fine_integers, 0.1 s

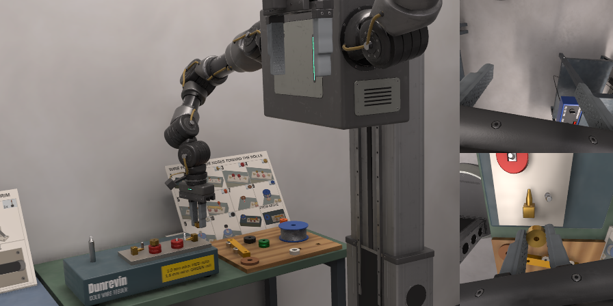R 226 -446 907, 0 0 -100, 35 -94 0, 24. L 410 481 1386, 0 0 -100, 0 100 0, 110. Base. Camera 849 1226 1417, -40 -90 -17, -91 41 -5
22603,-44626,90740,-30898,-5499,9,2443,41045,48122,138626,1,-31414,-9,11000,0,0,0

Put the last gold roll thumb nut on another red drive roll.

27287,-42853,91628,-29657,-10266,18,8,41070,48152,138606,4,-31408,-1,11000,0,-8,-3
